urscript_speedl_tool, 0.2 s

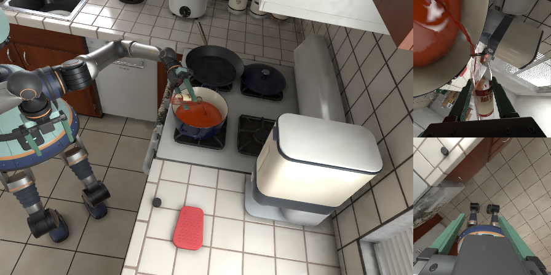R -349 718 487, 0 100 0, -78 0 -62, 80. L 39 778 763, 44 23 -87, 56 -83 6, 40. Camera 981, 10 79 61, 99 -13 0

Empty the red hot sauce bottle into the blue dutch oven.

speedl(in_tool([0.000, 0.000, 0.000, 0.00, 0.00, 0.00]), a=5) # right
rq_move(0) # right
speedl(in_tool([-0.010, 0.041, -0.011, -0.12, -0.15, -0.63]), a=5) # left
rq_move(161) # left
